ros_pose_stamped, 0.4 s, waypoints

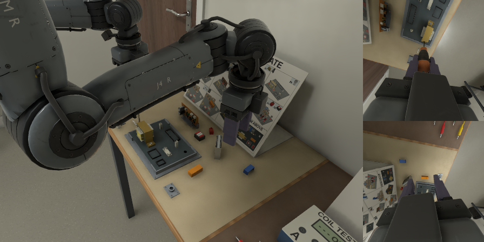R 399 -270 234, 0 0 -100, -94 -33 0, 52. L 309 85 210, 0 0 -100, -98 -17 0, 28. Base. Camera 47 -577 630, 43 65 -63, 84 -55 0
right_pose: {position: {x: 0.3986, y: -0.2698, z: 0.2335}, orientation: {x: -0.815, y: 0.579, z: 0.001, w: 0.000}}
right_gripper: {position: 0.0517}
left_pose: {position: {x: 0.3094, y: 0.0849, z: 0.2096}, orientation: {x: 0.766, y: -0.643, z: -0.001, w: 0.001}}
left_gripper: {position: 0.0284}
base: {forward: 0.0000, left: 0.0000, turn_left: 0.000}

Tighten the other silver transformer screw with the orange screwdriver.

right_pose: {position: {x: 0.3989, y: -0.2699, z: 0.2331}, orientation: {x: -0.815, y: 0.579, z: 0.001, w: 0.000}}
left_pose: {position: {x: 0.3069, y: 0.0842, z: 0.2097}, orientation: {x: 0.955, y: -0.296, z: -0.001, w: 0.001}}
left_gripper: {position: 0.0000}
base: {forward: 0.0000, left: 0.0001, turn_left: 0.000}
